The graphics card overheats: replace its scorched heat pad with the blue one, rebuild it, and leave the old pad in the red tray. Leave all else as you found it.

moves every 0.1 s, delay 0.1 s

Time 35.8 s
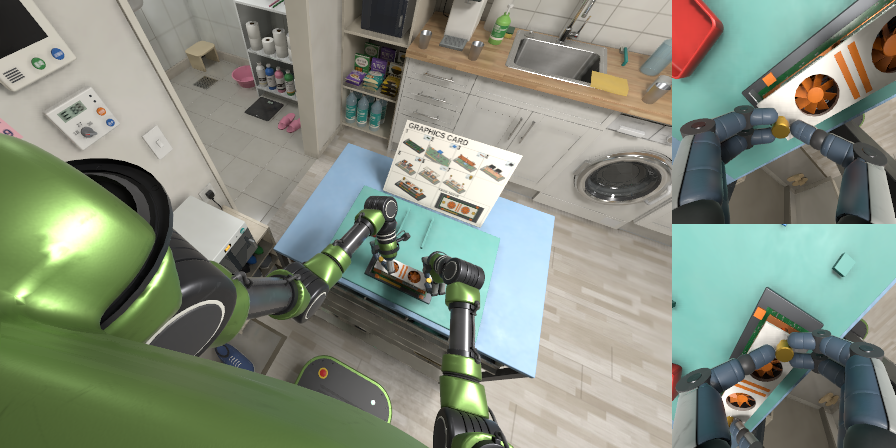C558 R580721330500600499508499400012t500482629i512511631m488512631e559656229 L544721349501600500528500404010t500514630i512487631m488486631e484649300

R499499499500453499500t500504498i500498498m500497498 L500500500500453501500t500497498i500502498m500503498
R498499500500437500500t500508496i500495497m500494497 L500500500500437500500t500493496i500504497m500506497
R498498500501429501500t500510495i500493496m500492496 L500500500500429500500t500490494i500505496m500510495
R498498499501426501500m500494497 L500499500500425499500t500490494
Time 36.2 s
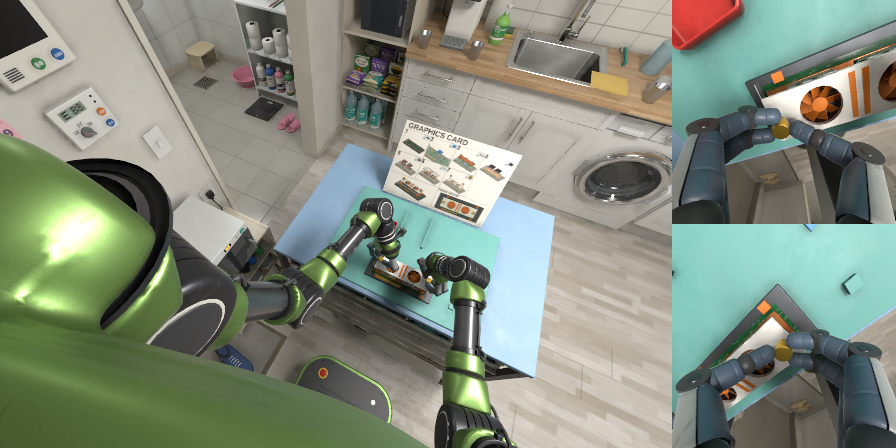C558 R580721330501600499558498419009t500484628i512510630m488510630e563655236 L544721350499600501573501432008t500512629i512489630m488486631e477653293

R498498498501426501500t500508496i500493497m500494497 L500499500500425499500
R498498498500428501500i500493497 L500498500501428499500i500505498
R498498497499432501500t500507497m500495498 L500498500501432499500t500493496i500504498m500508496
R498498497499448501500t500503499i500497499m500498499 L500498500501448498500t500497498i500502499m500503498
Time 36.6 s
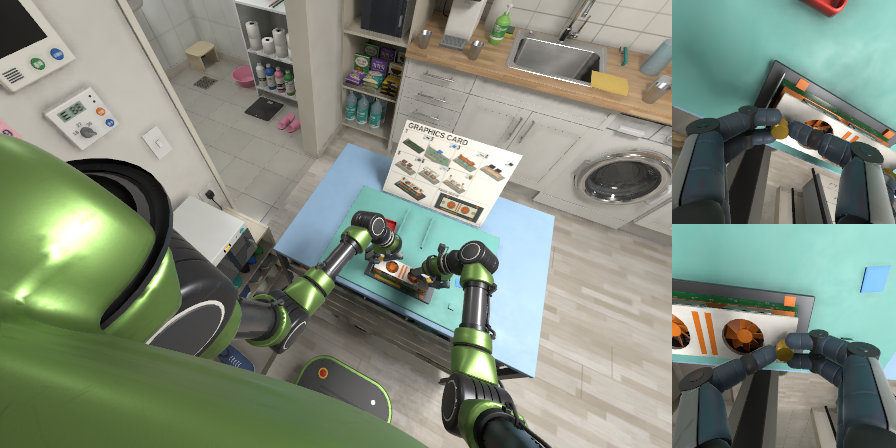C558 R580721329501600501600499492007t500485628i512510630m488509629e567651249 L544721350498600499599502511007t500512628i512489629m488486630e470656282

R498498497499468501500t500499500i500501500m500501500 L500498499502468498500t500501500i500499500m500499500
R498498498500501501500t500497500i500502500m500502500 L500498498501500499500t500502500i500498500m500498500
R499499498500531500500i500502499m500502499 L500499497501530500500t500503500i500497500m500497500
R499499499500554500500t500497500m500501499 L500499497500553500500t500503500i500497500
